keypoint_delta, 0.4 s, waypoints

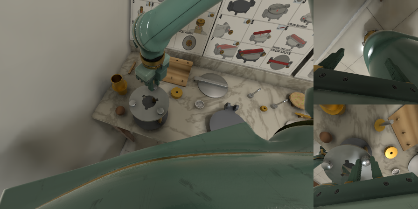R -11 381 270, 1 100 1, 66 -1 75, 24. L -240 883 -72, 0 100 0, 97 0 26, 110. Base. Head -15 64. Camera 1351, 0 90 44, 100 0 0

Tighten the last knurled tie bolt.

R499500501495500518508501479 L500500500 B500500500 E500500
